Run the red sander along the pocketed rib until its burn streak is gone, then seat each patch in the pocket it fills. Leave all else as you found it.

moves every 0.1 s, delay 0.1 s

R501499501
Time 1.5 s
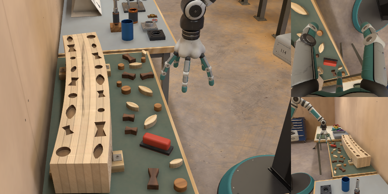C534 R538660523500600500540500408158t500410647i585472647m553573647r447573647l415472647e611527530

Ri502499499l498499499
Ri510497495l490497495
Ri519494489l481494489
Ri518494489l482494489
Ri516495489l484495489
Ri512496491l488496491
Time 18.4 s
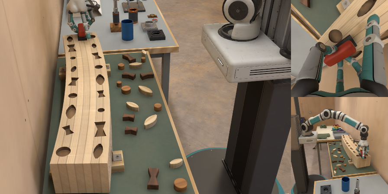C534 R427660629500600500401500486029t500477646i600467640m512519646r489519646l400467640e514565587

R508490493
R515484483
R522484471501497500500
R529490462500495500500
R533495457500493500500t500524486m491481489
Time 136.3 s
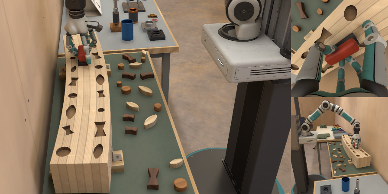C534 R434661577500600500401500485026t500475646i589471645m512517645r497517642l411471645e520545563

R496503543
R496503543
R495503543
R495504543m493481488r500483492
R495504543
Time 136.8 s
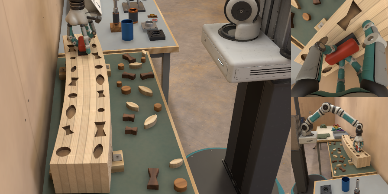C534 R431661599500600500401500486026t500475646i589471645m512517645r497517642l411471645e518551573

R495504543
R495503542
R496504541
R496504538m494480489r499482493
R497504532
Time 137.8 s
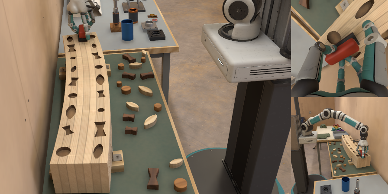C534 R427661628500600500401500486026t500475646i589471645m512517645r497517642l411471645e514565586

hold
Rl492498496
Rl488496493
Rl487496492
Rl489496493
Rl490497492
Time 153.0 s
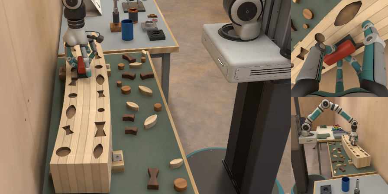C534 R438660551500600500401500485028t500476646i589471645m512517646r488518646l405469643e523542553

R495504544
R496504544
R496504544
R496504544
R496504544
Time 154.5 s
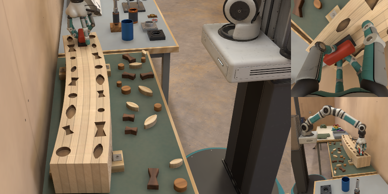C534 R428660618500600500401500485028t500476646i589471645m512517646r488517646l405469643e515560582

R498504528
R499504520
R500504512
hold
hold
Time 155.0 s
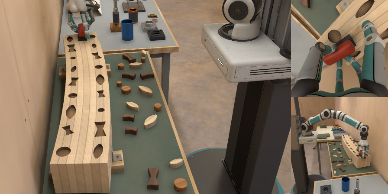C534 R427660628500600500401500485029t500475646i589471645m512517646r487517646l405469643e514566586

hold
R501497500
R503495499
R508489493
R515484483
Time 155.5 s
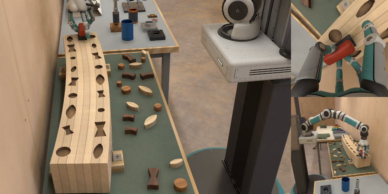C534 R428659628500600500401500485029t500475647i589471645m512516646r487517646l405469643e515563586

R523484471500498501500
R529491462500495500500
R533495458500493500500r500483492
R533498457500491500500
R533500457500491500500
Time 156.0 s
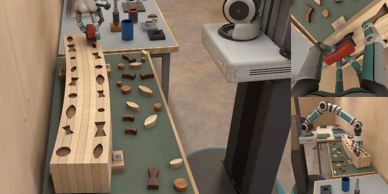C534 R442654609499600500403499475029t500475647i589471645m512516645r487517646l405469643e526543575

R533501457500491499500
R534502457500490499500
R533503457499490499500
R533504457499491499500
R532505457500491500500
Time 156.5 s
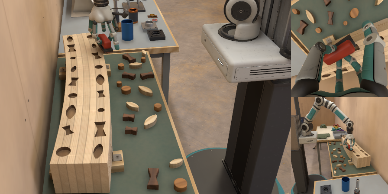C534 R460656585500600500409500459028t500475647i589471645m512516645r487516646l405469643e538531564

R531505457500490500500m495476486r500484493
R530506456499490499500
R529507456499490499500
R528508456500491500500
R527508455500491500500
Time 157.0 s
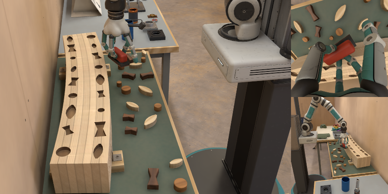C534 R475660561499600501418500443028t500475647i589471645m512516645r487516646l405469643e547525555

R526509454499490500500
R525510455499490500500
R524511455499491500500
R523512454499491499500
R522512453499490499500
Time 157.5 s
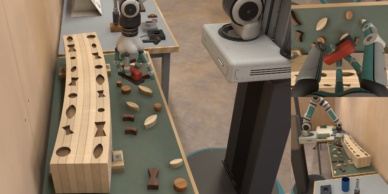C534 R488667536500600501429500429028t500475647i589471645m512516645r487516646l405469643e551524546

R520513453499490500500
R519514453499491500500t500526485m496476486r499484494
R519515453500491500500
R517516453499490500500
R517517453499490500500
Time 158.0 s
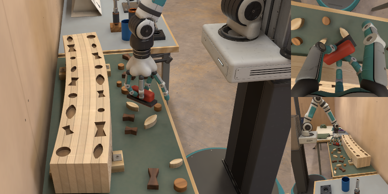C534 R499675511499600501443500418029t500475647i589471645m512516645r486517646l405469643e549527534

R516518454499490500500
R516520455499491500500
R515522456499491500500
R515526459499492499500
R513529463499495500500
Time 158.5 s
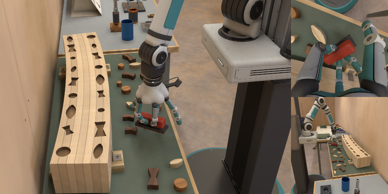C534 R507687486500600501458501409029t500475647i589471645m512516645r486516646l405469643e544535517

R509527475499498500500
R505523487
R502515496
R500508499
hold
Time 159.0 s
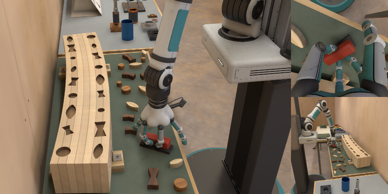C534 R510697479500600501459500409028t500475647i589471645m512516645r487517646l405469643e541542509

Rt500526484m497475486
hold
hold
R500499501500500500500
hold
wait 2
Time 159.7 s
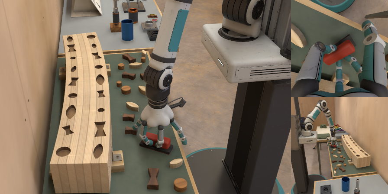C534 R509697479500600501460501409028t500475646i589471645m512516645r487516646l405469643e541542509

hold
R501499501
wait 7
Rt500523487m498478488r500488495l496499497
R501501501t500510496m498492496r500495498l498499499
R501503501t500499500m500500501r499500500l499500500
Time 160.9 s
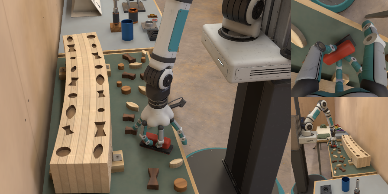C534 R509697479500600501459501409029t500474646i589471645m512516645r487517646l406469644e541542509

R501504501499500500500m501500500r499500500
Rt500499500m501500500r499500500
Rm501500500r499501500
Rt500498500i504499498m503503500r497503500l497499498
Rt500494500i509497495m507508500r494508500l494498496
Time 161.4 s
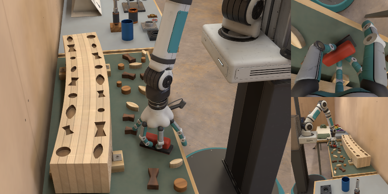C534 R510698479500600500460500409034t500471647i589471645m513518646r485519646l404469643e540542508

Rt500491499i513496492m509511500r494509500l490497493
Rt500495500i515495491m506508501l488496491
Rt500499500i514496490m502504501l490497492
Rt500502501i511497492r500501501l492497493
Rt500502500i507498494
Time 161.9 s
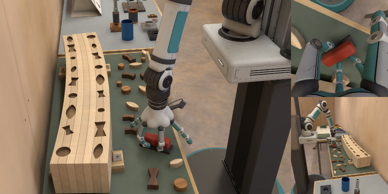C534 R510698479500600500459500409053t500465647i608465633m520528647r480527646l391465632e540543508

Rl497499497
R500498501
R500493501
R501486501l497499497
R501481501
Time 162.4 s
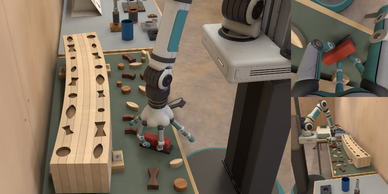C534 R509695479500600500459500409051t500467646i612464630m520528647r480527647l390464632e541541510

R501479501
R500478501l498499498
R501478501
R501485501
hold
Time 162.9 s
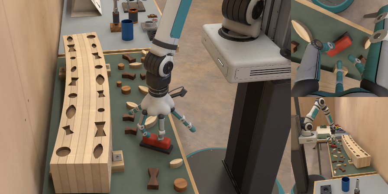C534 R510685479500600500459500409051t500467646i612464630m520528647r480527647l387463629e547534515

hold
Rl496499495
Rl501501501
Rl512504510
Rl511504509
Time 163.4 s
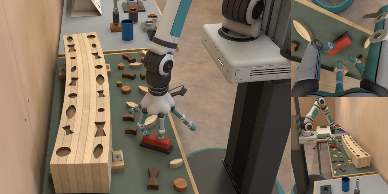C534 R510685479500600500459500409051t500467646i612464630m520528647r480527647l391465633e547534515

Rl513504510
Rl513504508
Rl514504508
Rl514504507
Rl513504506
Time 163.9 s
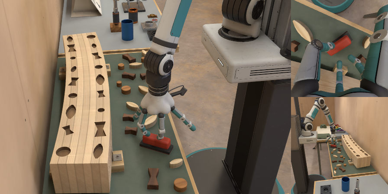C534 R510685479500600500459500409051t500467646i612464630m520528647r480527647l413471648e547534515

Rl508503503
Rl506502502
Rl504502501
Rl495498497
Rl501500500
Rl507502502
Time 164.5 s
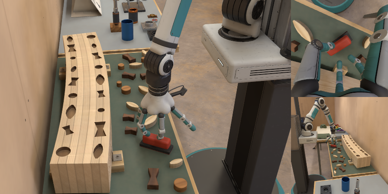C534 R510685479500600500459500409051t500467646i612464630m520528647r480527647l420474650e547534515

Rl511504503
Rl508503502
Rl505502501
Rl504501500
Rl504501500
Rl504501500
Rl504501500
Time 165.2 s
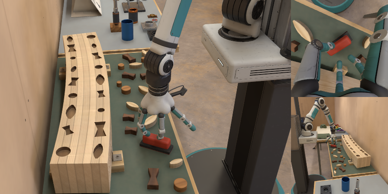C534 R510685479500600500459500409051t500467646i612464630m520528647r480527647l437479653e547534515

Rl504502500
Rl504502500
Rl504502499
R500499502l504501499
R496499504l504501499
R491499509500499500500l505501499
R483500516500497500500l505502499
R475501522500495500500l505502499
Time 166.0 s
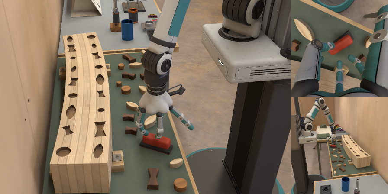C534 R507685481500600500461500408051t500467646i612464630m520528647r480527647l444482651e544535517

R469507527500495500500l505502499
R467514528500494500500l505501499
R471519526500494500500l505501498
R476519522500495501500l504501498
R485516515500497501500l504501498
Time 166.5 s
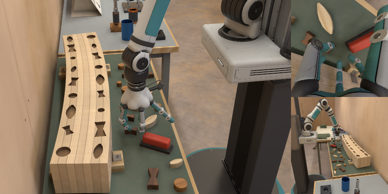C534 R491692494501600500470500405051t500467646i612464630m520528647r480527647l452484649e532541521

R492511508l504501498
R497505503l504501498
hold
hold
R501497502
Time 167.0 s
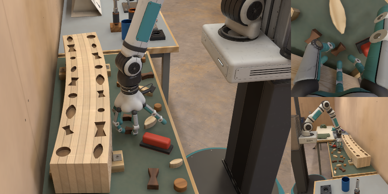C534 R487696497500600500472500404051t500467646i612464630m520528647r480527647l457486647e529544521

R502497502500499500500
R502505502
R501513501
R500511501
hold
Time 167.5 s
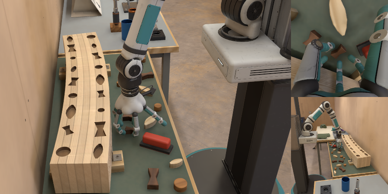C534 R487700497500600500473500404051t500467646i612464630m520528647r480527647l457486647e527546520

hold
hold
Rt500509501m497496501r503496501
Rt500507502
Rt500507502m497496501r503496501
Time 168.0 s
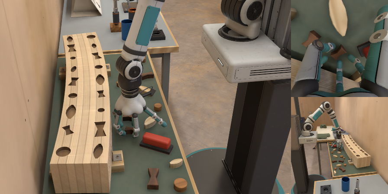C534 R487700498500600500473500404044t500472648i612464630m518525648r482525648l457486647e527546520

Rt500510500m497496501r503496501
Rt500510498m497496500r503496500
Rt500508498m497495500r503496500
Rm497495500r503496500
Rm497496500r503496500
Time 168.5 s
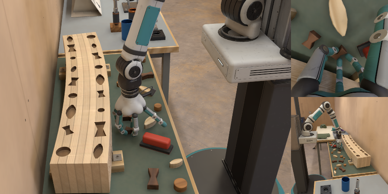C534 R487700498500600500473500404027t500484647i612464630m514519648r486519648l457486647e527546520

Rm497496500r503496500
Rm497496500r504495500
Rm497496500r504495499
Rm497496500r505494498
Rm497495499
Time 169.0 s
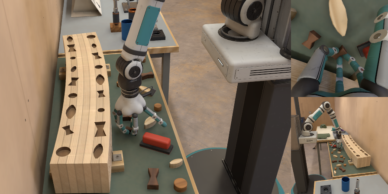C534 R487700498500600500473500404018t500484647i612464630m510514649r491513648l457486647e527546520

Rm497495499r502496498
Rm497495499r502495498
Rt500502499m497495499r503494497
Rt500503499m497494498r503493497
Rt500505499m497494498
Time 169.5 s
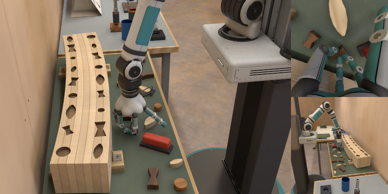C534 R487700498500600500473500404012t500482647i612464630m507511649r493509646l457486647e527546520

R501496501t500506498
R502490501t500508497r501497499
R503479500500502501500
R504467498500506501500
R503457494500511500500
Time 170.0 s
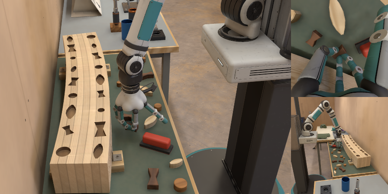C534 R488691497499600500469500405012t500483648i612464630m507511649r493509647l457486647e533540522

R502452489500514499500
R499451482500516500500
R496454476500516500500
R488460471500516500500
R478466469500516499500
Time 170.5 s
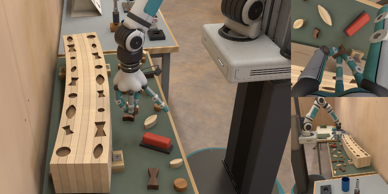C534 R486667486499600500443500418012t500483648i612464630m507511649r493509647l457486647e545531525

R470474469500516499500
R463481470499516500500
R459487472499516500500
R456491474500516500500
R455494475500516501500
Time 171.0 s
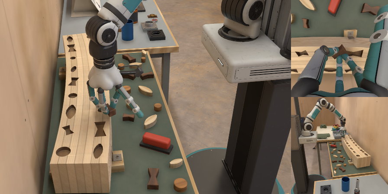C534 R466658470501600501421501438012t500483648i612464630m507511649r493509647l457486647e536539518

R455496476499516501500
R457498478499515501500
R459500480500512501500
R468503484500508501500
R480505490
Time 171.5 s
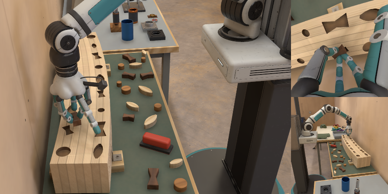C534 R445657459500600501409501458012t500483648i612464630m507511649r493509647l457486647e525554512

R491504495499501501500
R498501499
hold
hold
hold
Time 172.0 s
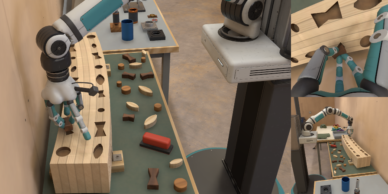C534 R441659456500600500408500460012t500483648i612464630m507511649r493509647l457486647e521561510

R501500501t500509496i499500501m494490494r504495497l444482493
R501501501t500515492i495501504m490485490r507490493l436480488
R501502501t500520488i494502505m487481487r510486490l452485490
R500502501i494502505m489483488l488496495
R500502501i494502505l505501503
R501501501i494502505
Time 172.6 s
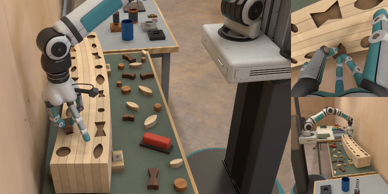C534 R441661456500600500408500460009t500484647i606465635m505509648r494508647l401468640e521561509

R501500501i494502504l506502503
Ri494502504
Ri494502504l504501502
Ri493502504l503501501
hold
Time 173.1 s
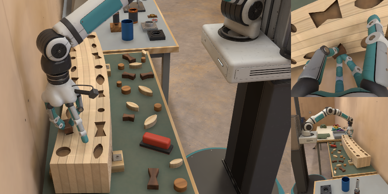C534 R441661456500600500408500460009t500484647i598468641m505509648r494508647l409470644e521562509

R501499502500497500500
R501499502500494500500i497501501m491483488r509487490
R501498503500492499500i497501501
R501498503500492499500i497501501
R501501502
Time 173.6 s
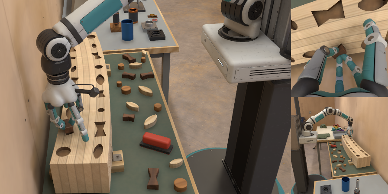C534 R441661457501600500412501452008t500484647i591470644m505509648r494508646l411471645e520562509

R501504501
R501505501
R501504501
R501504502
R501504502
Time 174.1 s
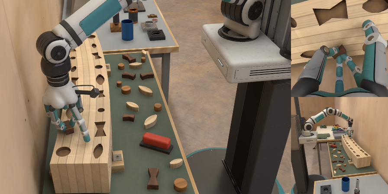C534 R441664457501600500414501450008t500484647i590471645m505509648r494508646l411471645e520563509

R501505501m491483489r508486491
R501504501
R501502501
hold
hold
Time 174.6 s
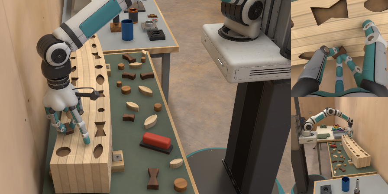C534 R441665457500600500414500450008t500484648i590471645m505508648r494508647l411471645e519564509

Rt500511494m496492495r504493495
R502501502t500501500m500501500r501500500
Rt500499500r500501500
Rm501501500r500501500
Rt500500499r499501500
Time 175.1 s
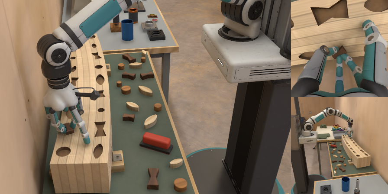C534 R441665457500600500414501450012t500482648i590471645m506509648r493509647l411471645e520563509

Rt500500499i502500499m501501500r499501500l498500499
R501500501t500496499i503499499m504505500r497504500l497499499
R501499501t500492499i511496494m509511500r496507500l487496493
R501491501t500489498i513496492m512514498r494509499l484495491
R503484503500500501500t500492499i513496492m513515498r494509500l485495490
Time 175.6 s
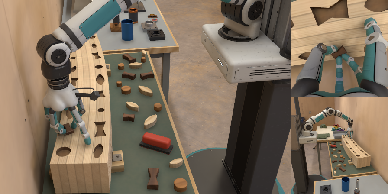C534 R441665457501600501414501450028t500474647i598468640m512517647r489515647l400468639e520563509

R508487513t500497500i512496491m505507499l489496491
R513497521t500501501i509497492m500501501l493498494
R510506517t500503500m498497501l495498495
R504510507m498497501
R501508501t500502500
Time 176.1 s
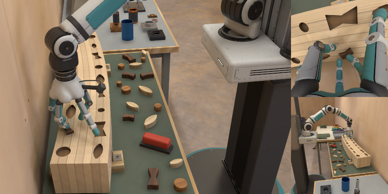C534 R444663463499600500413500450037t500473646i608465634m516521646r484521647l389464630e522556512

R501504501l499500499
R502499502i504499496
R502493503
R501486502m500501502
R501481501m500500501
